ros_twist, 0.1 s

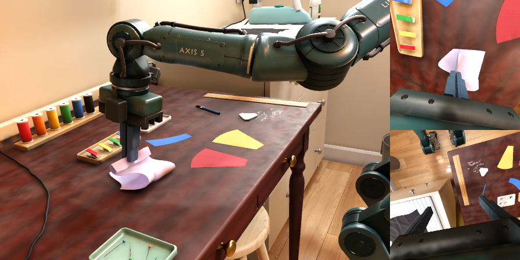R 479 33 280, 0 0 -100, 0 100 0, 110. L 526 571 53, 12 8 -99, -99 7 -12, 2. Camera 90 1022 352, 50 -77 -39, -86 -51 -7

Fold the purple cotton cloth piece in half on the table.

right_twist: {linear: {x: 0.000, y: 0.000, z: 0.000}, angular: {x: 0.00, y: 0.00, z: 0.00}}
right_gripper: {position: 0.110}
left_twist: {linear: {x: -0.001, y: -0.002, z: 0.004}, angular: {x: 0.00, y: 0.00, z: 0.00}}
left_gripper: {position: 0.000}
